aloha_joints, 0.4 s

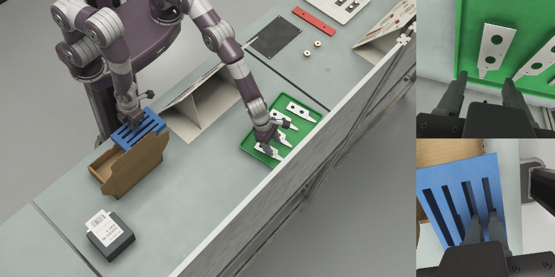R joints -4 0 62 119 -30 0 123, 253 -174 119, 1 0 -100, -100 -2 -1, 14. L joints -6 61 38 36 -25 23 -138, 664 162 66, 43 12 -89, -25 97 1, 56. Torso joints 846. Base. Camera 1023 -636 1578, -32 37 -87, 71 70 4
[-0.105, 1.056, 0.655, 0.630, -0.440, 0.400, -2.413, 0.60, -0.075, -0.008, 1.077, 2.070, -0.518, -0.007, 2.142, 0.15, 0.846, 0.000, 0.000, 0.000]

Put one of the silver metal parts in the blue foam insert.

[-0.105, 1.071, 0.652, 0.622, -0.444, 0.396, -2.410, 0.60, 0.002, 0.002, 1.079, 2.051, -0.550, -0.002, 2.097, 0.13, 0.846, 0.000, 0.000, 0.000]
